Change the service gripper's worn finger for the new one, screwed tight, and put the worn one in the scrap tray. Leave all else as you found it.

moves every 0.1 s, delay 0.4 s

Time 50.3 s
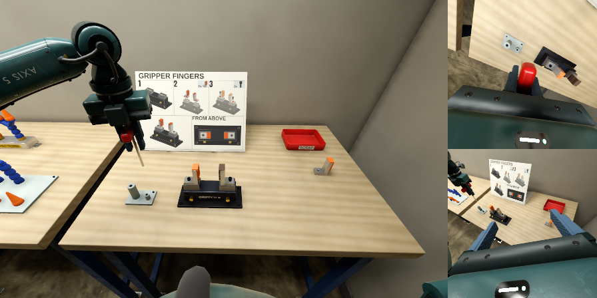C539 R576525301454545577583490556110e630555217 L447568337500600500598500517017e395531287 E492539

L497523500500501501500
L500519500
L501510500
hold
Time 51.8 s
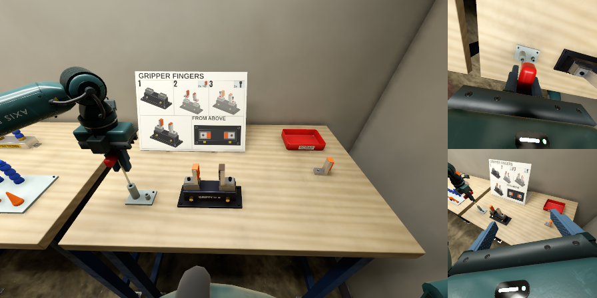C539 R576525301454545577583490556110e630555217 L435585337500600500600500500017e387540280 E492539

L500519500
L500514499
L500508500
L500503500
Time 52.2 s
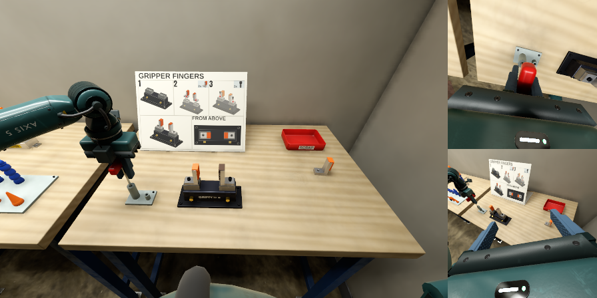C539 R576525301454545577583490556110e630555217 L435593337500600500600500500017e387543280 E492539

hold
hold
L500500500
L500500500500500500515
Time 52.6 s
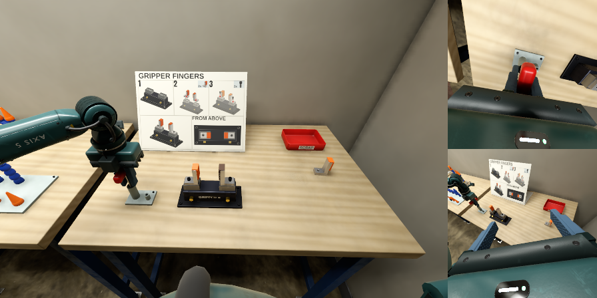C539 R576525301454545577583490556110e630555217 L435599337500600500600500500017e387546280 E492539

hold
hold
hold
L500498500
L500487500
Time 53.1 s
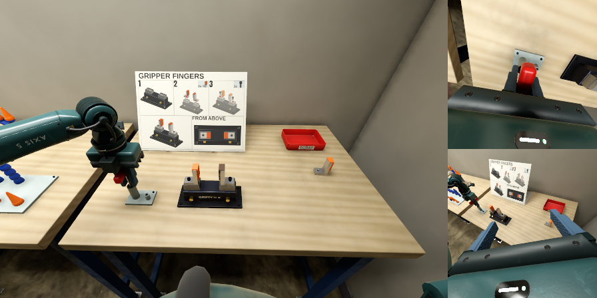C539 R576525301454545577583490556110e630555217 L435600337500600500600500500024e387546280 E492539

L500474500
L500461501
L503455501500502499500e503478503
L518460501500511500500
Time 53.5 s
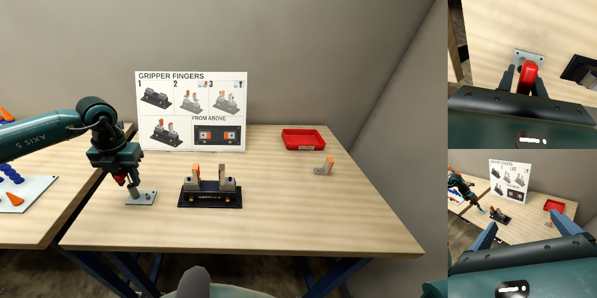C539 R576525301454545577583490556110e630555217 L435599337500600500600500500032e387546280 E492539

L534472500500522500500
L547485501500530500500
L553494500500533500500
L555499500500535500500
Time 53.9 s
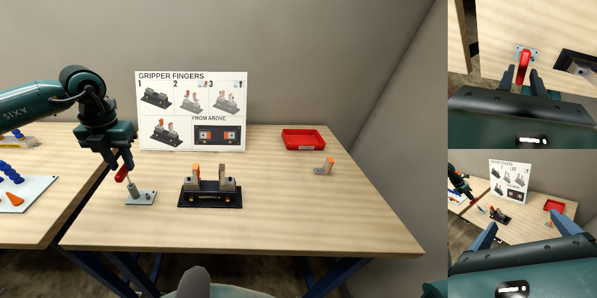C539 R576524301454545577583490556110e630555217 L436582337500600500600500497032e387539280 E492539

L556500500501536500500
L556500500501535499500
L555499500500535499500
L554499501500535500500
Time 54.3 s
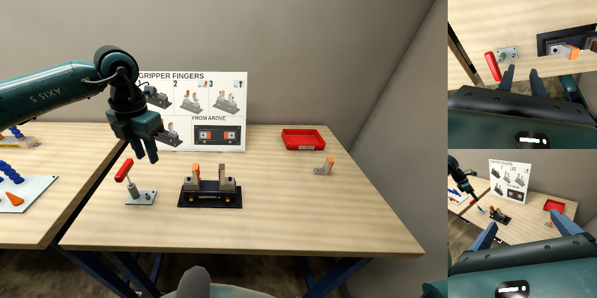C539 R576524301454545577583490555110e630554217 L460576337499600500585501448032e401535292 E492539

L554499501501534500500
L553500500501534499500
L548503500501531499500
L536514500500523500500
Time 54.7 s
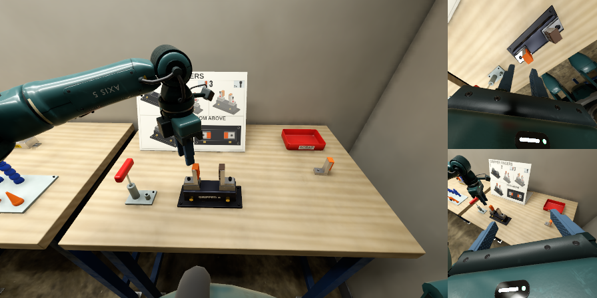C539 R576524301454545577583490555110e630554217 L481576337499600500552501415032e415535299 E492539

L523525500500515500500
L510530500
L503529499501502499500
L500525499
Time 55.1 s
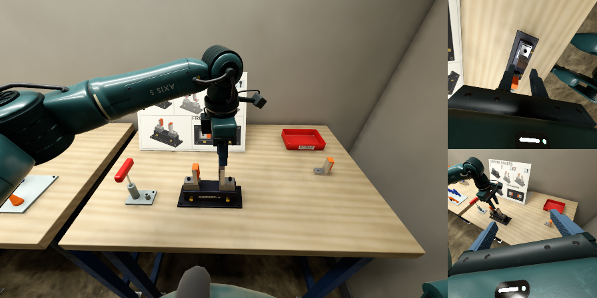C539 R576524301454545577583490555110e630554218 L504578337499600501504501400032e437535305 E492539

L500520500500500500500
L499516500
L500512500
L500506500
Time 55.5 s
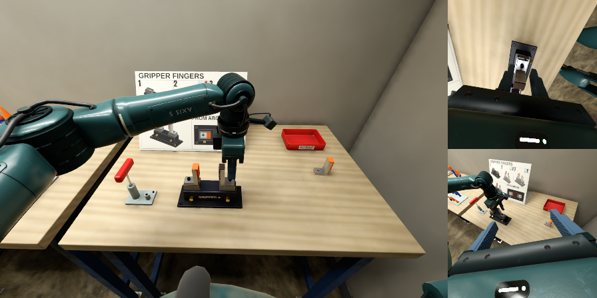C539 R576524301454545577583490556110e630554217 L507589337500600502498502400032e439540305 E492539

hold
L500500500
hold
R500500500500500500460 L500500500500500500468
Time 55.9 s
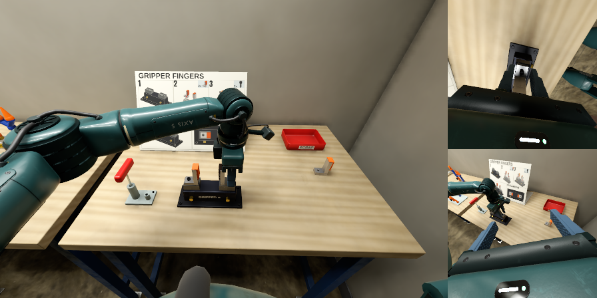C539 R576524301454545577583490556110e630555217 L507595337500600501498501400032e438544305 E492539

R500500500500500500460
R500500500500500500460
R500500500500500500460
R500500500500500500460
R500500500500500500460
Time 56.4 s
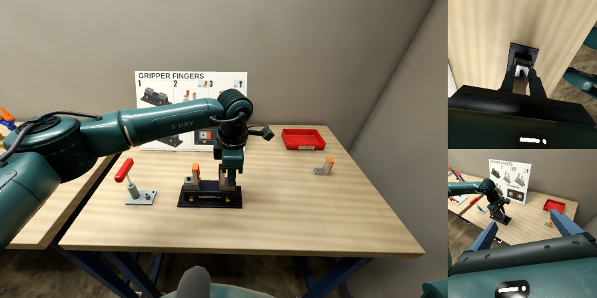C539 R576524301454545577583490556106e630555217 L507595337500600501498501400023e438544305 E492539

R500500500500500500466
hold
hold
hold
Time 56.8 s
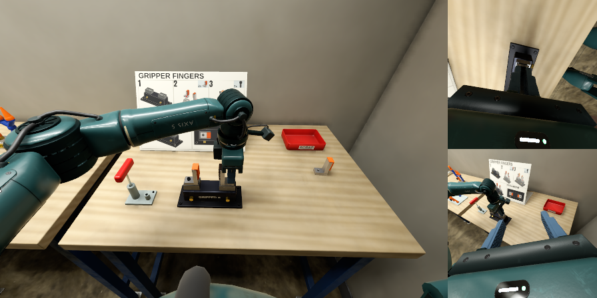C539 R576524301454545577583490556070e630555217 L507595337500600501498501400009e438544305 E492539

R499501502499500500500 L500499500
R496504511494502501500 L500496500
R492508522489503502500 L500491500
R488512531484505503500 L500484500
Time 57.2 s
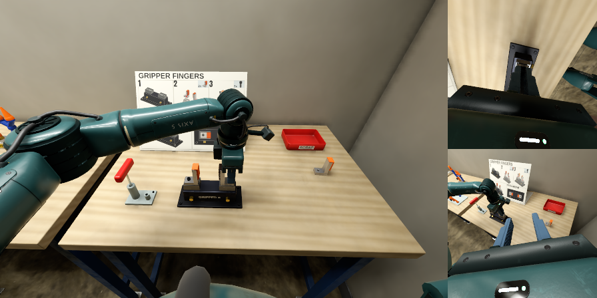C539 R576524301454545577583490556040e630555217 L507595337500600502498502400009e438544305 E492539

R484515536481506503500 L500476500
R479518538481508501500 L500465501
R475521537481509500500 L497460501
R472523534483510499500 L483466501
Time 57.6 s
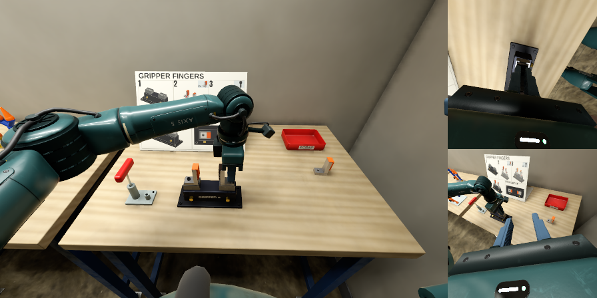C539 R574527308455553572584498554040e632549222 L507593337500600502498502400009e439543305 E492539

R469525532485511497500 L466476502
R465527528487512495500e477494570 L453489503
R463528524489511495500e472492561 L449497503
R462527518492511494500 L448501502
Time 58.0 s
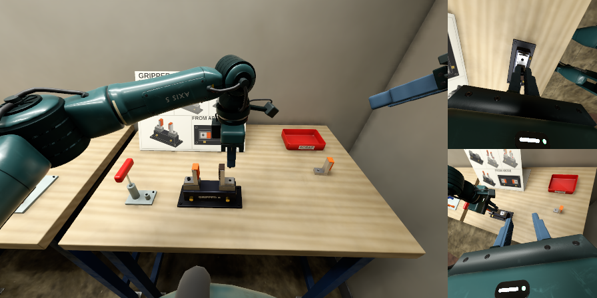C539 R565535323462571559590513542040e635538249 L506578337500600502498502400009e439536305 E492539

R460528514494510494500 L448501502
R458528510496509494500 L450501503
R458528506498509494500 L453501503
R457527501500508495500 L456501502
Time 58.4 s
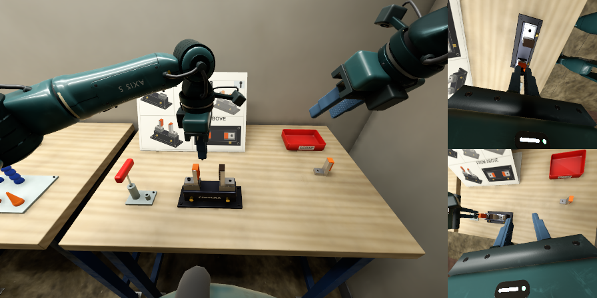C539 R550547335477583550596513524040e626536279 L486574338500600502498502400009e423534302 E492539

R456526497502507496500 L459501502
R458524493503506496500e455500528 L465500502
R459523490504505497500e457491522 L470500502
R463519489505504499500e461489516 L475500501
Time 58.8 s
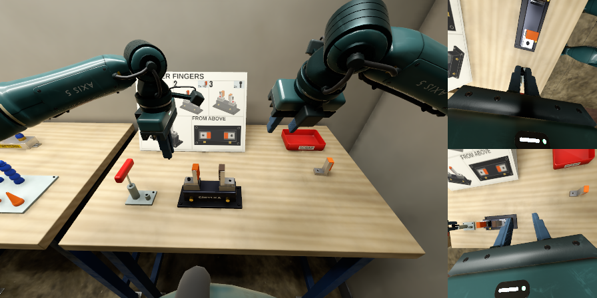C539 R532559339492587548599504509040e609535300 L464574339500600502498502400009e407535295 E492539

R467516488505503500500e465492513 L479500501
R471514488505503501500e466489509 L488500501
R475512489504502501500e471493507
R479510491503501500500e474493505
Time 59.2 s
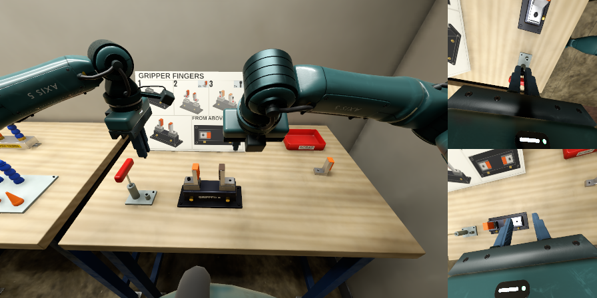C539 R514569336500585553600499501040e589534313 L450574340500600502498502400009e397536289 E492539

R483508492503501500500e478489503
R490505495e488491501
hold
hold
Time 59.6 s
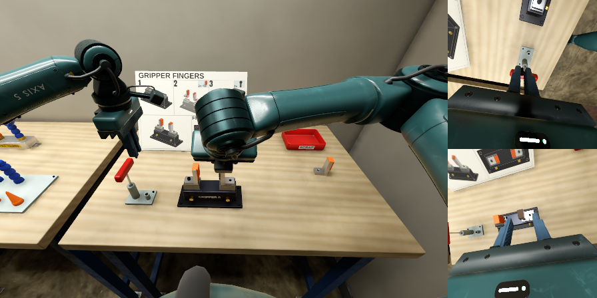C539 R502575331502581558600500497040e575530317 L445574340500600502498502400009e394536287 E492539

L500500500
R500501501
R503509505
R506518510
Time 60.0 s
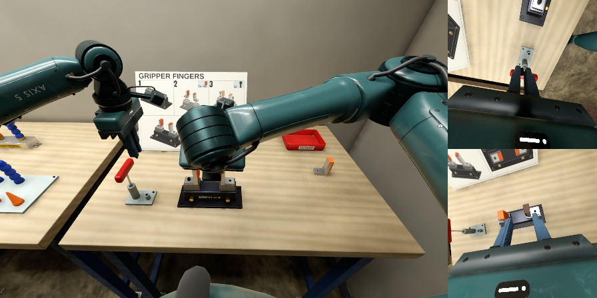C539 R499577330502580560600500497040e568527318 L445574340499600502498502400009e394536287 E492539

R507523514501499499500
R506524515
R504522515
R502519513
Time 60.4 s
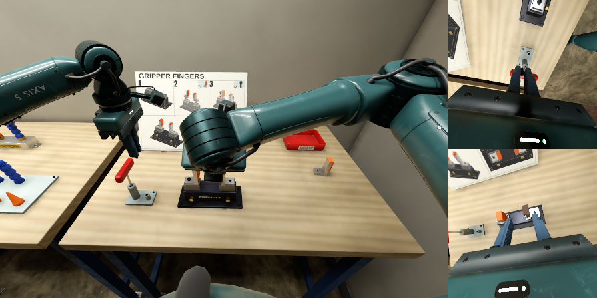C539 R500580331502580560600500497040e569528318 L445574340499600502498502400009e394536287 E492539

R501515511
R501512509
R500507505
R500502502
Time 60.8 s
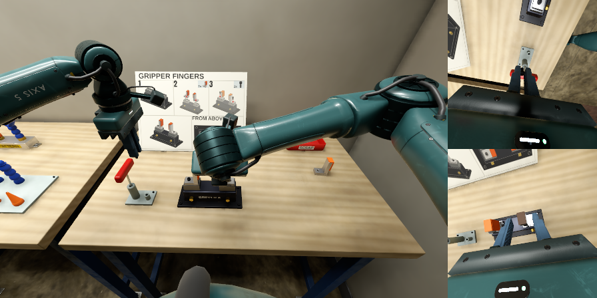C539 R502589337503580561600499498040e572534318 L445574340499600502498502400009e394536287 E492539

hold
hold
R500500500500500500460
hold
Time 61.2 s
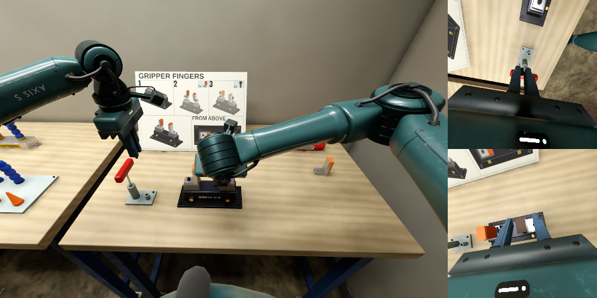C539 R502594341502579561600499498040e573537318 L445574340499600502498502400009e394536287 E492539

hold
hold
hold
hold
R500498500
